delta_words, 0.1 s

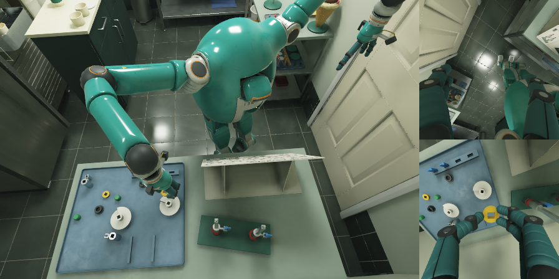R -169 681 217, 0 100 0, 97 0 -22, 21, tips 0 -18 145, 12 21 147, -12 20 146. L 539 579 701, 0 100 0, -83 0 -55, 126, tips 0 75 145, 12 -74 147, -12 -74 147. Base. Camera 939, -3 86 51, 100 3 0

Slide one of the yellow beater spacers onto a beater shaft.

R right 39 up 13 near 16 ccw 1 close 14t500512496i500490497m500491497 L right 0 B500500500
